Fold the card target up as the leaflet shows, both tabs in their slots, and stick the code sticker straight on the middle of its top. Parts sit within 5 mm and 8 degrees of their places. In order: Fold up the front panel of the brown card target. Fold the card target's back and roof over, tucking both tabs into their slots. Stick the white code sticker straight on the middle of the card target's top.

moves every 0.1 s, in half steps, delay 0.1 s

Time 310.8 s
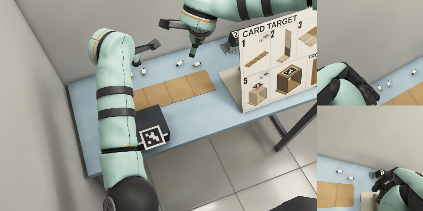C560 R521649380497598482534518592023t513515590i514564590m505536562e583575342 L485648368534594507540492409000t518463567i515460605m505463563e486622273

Rt500499500i500502501m500500501
hold
L502498497500500500500
hold
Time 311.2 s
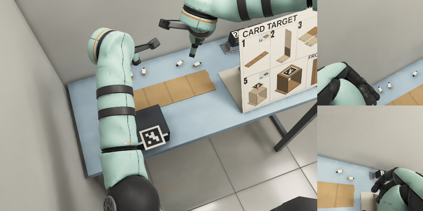C560 R521649379496598483534517593024t513514590i514565591m505536563e583575342 L485648368533594507540493409000t518463567i515460605m505463563e486622273

R501502498 L504502498
R499514497e493520500 L504512498e504512505
R500526496e494530501 L502524497e503530507
R502536497e495540504 L501536498e501544506
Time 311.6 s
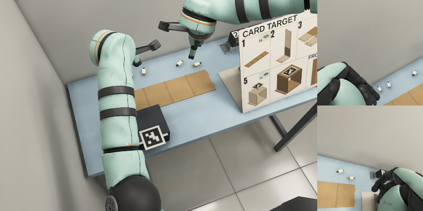C560 R521653379496598483534517593025t513514590i514566591m505536563e582578342 L485652368533594507540493409000t518463567i515460605m505463563e487626273

R500540500e496546507 L501542498e501550506
R500546500e495548508 L499546497e500552504
R501542498e496544507 L500540496e497548505
R502536497e496540507 L502534497e497546505
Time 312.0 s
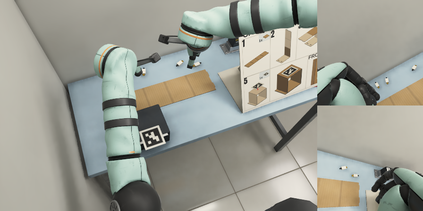C560 R520664380497598483534518593025t513514590i514566591m505536563e582587343 L485662369534594507540493409000t518463567i515460605m505463563e486638274

R502534497e496540507 L502536497500500500500e497544508
R502532497e496540507 L502534497e496544507
R502534497e495540508 L500534496e496546507
R501534498e495540508 L500534496e496546507
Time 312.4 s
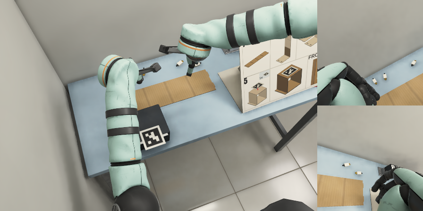C560 R521672379496598483534517593025t513514590i514566591m505536563e582595345 L485671369534594507540493409000t518463567i515460605m505463563e485650274

R499534497e495540508 L501534498e496546507
R502536497498500499500e496540510 L501536498e493548507
R502538497e495542511 L502538497e493552507
R501536498e495542511 L502538497e493552507
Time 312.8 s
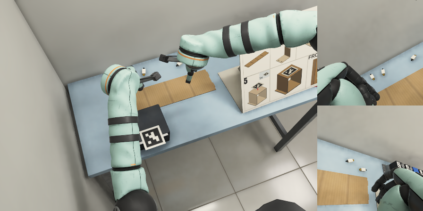C560 R521681379497598482534518592025t513514590i514566591m505536563e582603347 L485680369534594507540493409000t518463567i515460605m505463563e483662275

R501534498e497540512 L502534497e493550507
R501532498e497538512 L502532497e493548507
R502532497e497536512 L500532496e493548507
R502526497502500501500e498534511 L500524496e492546509
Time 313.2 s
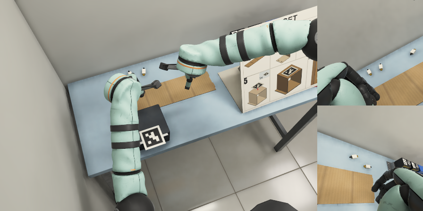C560 R521689380497598482534518592025t513514590i514566591m505536563e582611350 L485689369534594507540493409000t518463567i515460605m505463563e482674276

R502514497e501528510 L502514497e491538511
L502502497e495518508
R502496497
L503494495
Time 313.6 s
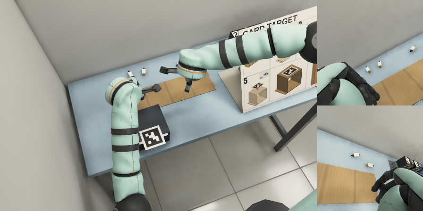C560 R521691380496598483534517593025t513514590i514566591m505536563e584613351 L485690369534594507540493409000t518463567i515460605m505463563e480679277

hold
hold
hold
B506495498
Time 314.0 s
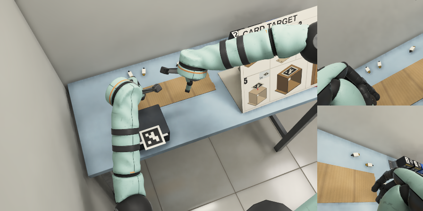C560 R521691379496598483534517593025t513514590i514566591m505536563e583613351 L485690368534594507540493409000t518463567i515460605m505463563e480679277

B517487494
B527478490
B533473488
B532475488
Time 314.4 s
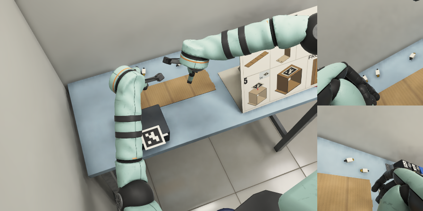C560 R525692394496598483536517592025t513514590i514566591m505536563e587614365 L489690384534594506537493408000t518463567i515460605m505463563e482678294

B524481491
B511491496
hold
hold
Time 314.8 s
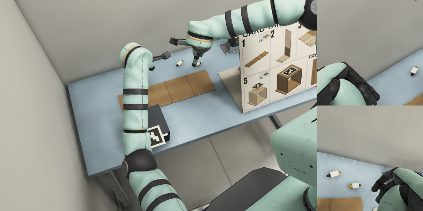C560 R528692404496598483538518591025t513514590i514566591m505536563e590613372 L492691395534594506536493407000t518463567i515460605m505463563e483680303

hold
hold
hold
hold
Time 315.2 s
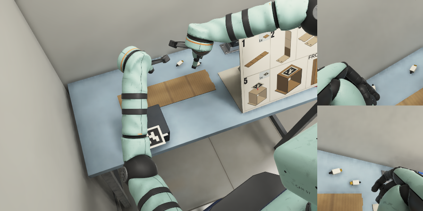C560 R528692403496598483538518591025t513514590i514566591m505536563e589614372 L492691394534594505536492407000t518463567i515460605m505463563e483679303

hold
hold
hold
R502506492 L503518488500502500500e490510490
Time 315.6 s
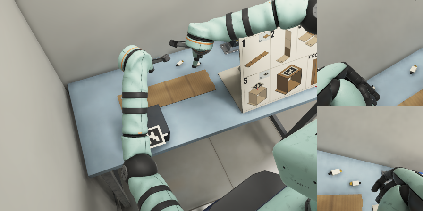C560 R528691403496598483538517591025t513514590i514566591m505536563e589613372 L492690393534594506536493407000t518463567i515460605m505463563e483679303

R503516488 L507542481e482524476
R504518486500502500500 L507556476500504500500
R503516483 L504564472
R504518481500502500500 L505572475500504500500
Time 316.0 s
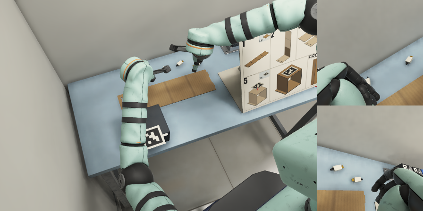C560 R529696400496598483538517591025t513514590i514566591m505536563e589615373 L493703389534594505534493406000t518463567i515460605m505463563e481687296

R506518485 L504572481
R507518488500502500500 L503560488500504500500
R504518489 L501544494
R503518490 L502526497
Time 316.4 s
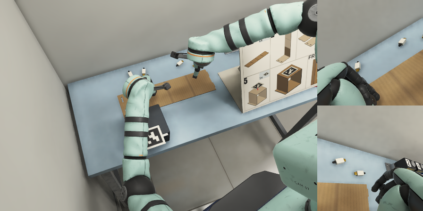C560 R529700397495598483540517590025t513514590i514566591m505536563e588616373 L494717386534594504531493405000t518463567i515460605m505463563e482694292

R503518490500502500500 L500512496
R503520490 L494508494502500497500
R501522491 L485508494504500493500i499499500
R498522492500502500500 L472508493506500490500
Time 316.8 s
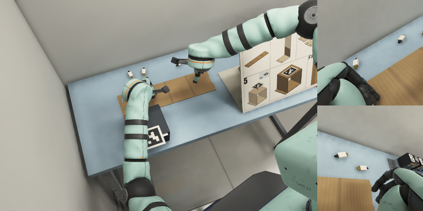C560 R530705396495598483540517590025t513514590i514566591m505536563e587619374 L493718386536593506531494405000t518463567i515463604m505463563e481695291

R500522493 L460510489508498486500
R500522493 L454508487510498483500i499497501
R499520495 L456508488510498483500
R498520499500502500500 L460508489509498484500i499495502
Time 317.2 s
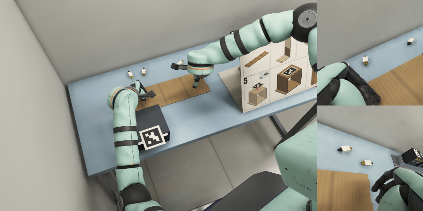C560 R530711395495598483541517589025t513514590i514566591m505536563e585622374 L484718385547587513531498405000t518463568i515465603m505463563e478696287

R499522502 L466508492507498488500
R497524501 L474506492505498491500i499494502
R496526500 L483506493503498495500i498492503
R497524498 Li498492503
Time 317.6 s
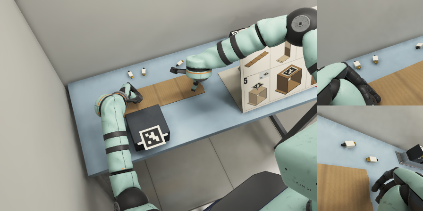C560 R529717395495598483542518589025t513514590i514566591m505536563e583627375 L479718384554582518532500405000t518463567i515465603m505463563e477697285

R497516498 Li498492503
Li498490503
R501500498 Li498489503
Li497487504
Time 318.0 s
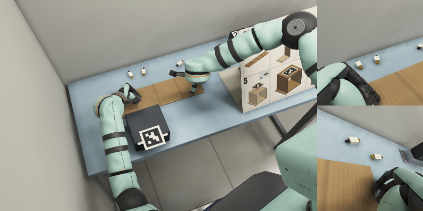C560 R529719395495598483542517589024t513514590i514566591m505536563e583628375 L479718384554582518533500405000t518463567i515463603m505463563e477697284

Ri499500501
R498498499 Li497487504
R498492499
R499486497500502500500 L496508500
